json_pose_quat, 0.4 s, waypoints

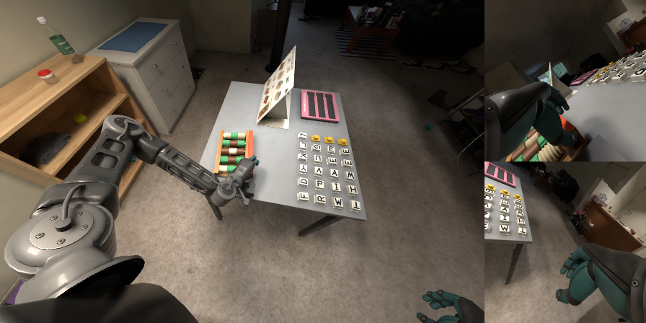R 464 -325 181, 0 0 -100, 99 -16 0, 31, tips 15 24 124, 24 70 125, 6 70 125, -10 40 66. L 494 280 63, 52 14 -84, -81 -23 -54, 46, tips 16 -15 125, 24 -76 125, 6 -76 125, -10 -40 66. Base. Head 46 57. Camera 208 50 696, 38 39 -84, 72 -70 0
{"right": {"position": [0.464, -0.325, 0.181], "rotation": [0.000, -0.763, -0.647, 0.001], "gripper": 0.031, "thumb": [0.015, 0.024, 0.124], "index": [0.024, 0.070, 0.125], "middle": [0.006, 0.070, 0.125], "ring": [-0.010, 0.040, 0.066]}, "left": {"position": [0.494, 0.280, 0.063], "rotation": [0.223, -0.765, 0.580, -0.171], "gripper": 0.046, "thumb": [0.016, -0.015, 0.125], "index": [0.024, -0.076, 0.125], "middle": [0.006, -0.076, 0.125], "ring": [-0.010, -0.040, 0.066]}, "base": [0.000, 0.000, 0.000], "head": [0.799, 1.001]}

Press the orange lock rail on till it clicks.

{"right": {"position": [0.464, -0.324, 0.181], "rotation": [-0.001, -0.762, -0.648, 0.002], "index": [0.023, 0.070, 0.125], "ring": [-0.010, 0.040, 0.065]}, "left": {"position": [0.491, 0.276, 0.069], "rotation": [0.224, -0.764, 0.580, -0.171], "gripper": 0.040, "thumb": [0.015, -0.022, 0.124], "index": [0.024, -0.077, 0.125], "middle": [0.006, -0.077, 0.125]}}
